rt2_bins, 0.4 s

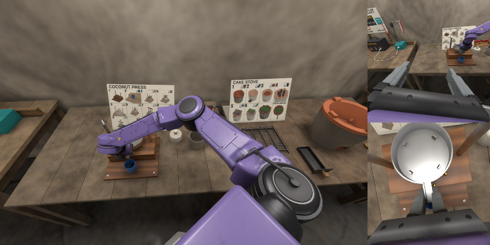R 595 -67 122, 29 -20 -94, -56 -83 0, 20. L 346 429 397, 85 -42 -32, -51 -81 -29, 94. Base. Head -38 47. Camera 113 -49 776, 53 -42 -74, -62 -79 0

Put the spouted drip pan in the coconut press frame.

0 128 127 117 128 128 126 255 128 128 128 128 128 128 0 128 128 128 128 128
